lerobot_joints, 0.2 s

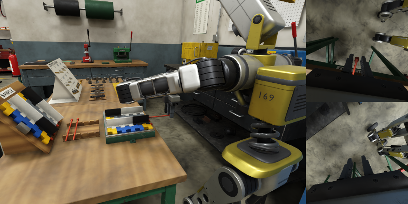R joints 85 64 -73 138 -82 100 9, 291 -215 153, 0 0 -100, -91 41 0, 28. L joints 65 46 -76 120 73 -95 -26, 360 153 37, 0 0 -100, -99 13 0, 23. Torso joints 410. Base. Camera -355 612 412, 85 -41 -34, -43 -90 2
{"right_j1.pos": 85.1, "right_j2.pos": 64.2, "right_j3.pos": -72.5, "right_j4.pos": 138.3, "right_j5.pos": -81.7, "right_j6.pos": 100.4, "right_j7.pos": 9.0, "right_grip.pos": 25, "left_j1.pos": 65.0, "left_j2.pos": 45.6, "left_j3.pos": -75.5, "left_j4.pos": 120.5, "left_j5.pos": 73.3, "left_j6.pos": -95.2, "left_j7.pos": -25.6, "left_grip.pos": 20, "t1.pos": 410.0, "forward.pos": 0.0, "left.pos": 0.0, "turn_left.pos": 0.0}

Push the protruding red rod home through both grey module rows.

{"right_j1.pos": 85.1, "right_j2.pos": 64.1, "right_j3.pos": -72.5, "right_j4.pos": 138.3, "right_j5.pos": -81.7, "right_j6.pos": 100.4, "right_j7.pos": 9.0, "right_grip.pos": 25, "left_j1.pos": 65.0, "left_j2.pos": 42.5, "left_j3.pos": -76.0, "left_j4.pos": 120.3, "left_j5.pos": 72.8, "left_j6.pos": -95.9, "left_j7.pos": -23.0, "left_grip.pos": 20, "t1.pos": 410.1, "forward.pos": 0.2, "left.pos": 0.1, "turn_left.pos": 0.0}
